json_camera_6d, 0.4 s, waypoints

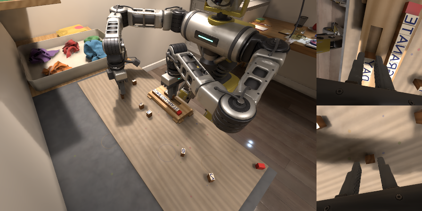R -174 -78 684, -2 68 73, 45 66 -60, 31. L 67 -51 675, -2 68 73, -78 45 -44, 19. Base. Camera 513, 2 -68 -73
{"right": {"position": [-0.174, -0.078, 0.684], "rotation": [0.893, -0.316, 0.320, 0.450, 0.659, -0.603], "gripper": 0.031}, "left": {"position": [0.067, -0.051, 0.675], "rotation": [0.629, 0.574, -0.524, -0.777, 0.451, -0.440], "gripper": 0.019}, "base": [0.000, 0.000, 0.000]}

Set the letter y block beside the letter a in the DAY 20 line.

{"right": {"position": [-0.174, -0.078, 0.684], "rotation": [0.893, -0.316, 0.320, 0.450, 0.659, -0.603], "gripper": 0.031}, "left": {"position": [0.067, -0.047, 0.679], "rotation": [0.630, 0.574, -0.523, -0.777, 0.451, -0.440], "gripper": 0.000}, "base": [0.000, 0.000, 0.000]}
